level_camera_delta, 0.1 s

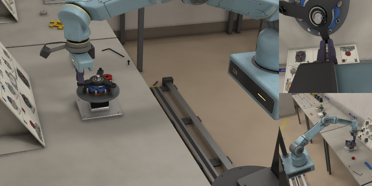R -157 626 1184, 0 100 1, 38 0 -93, 6. Base. Camera 743, 1 49 87, 100 -2 0

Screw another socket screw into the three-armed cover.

R499499499499499500508 B500500500
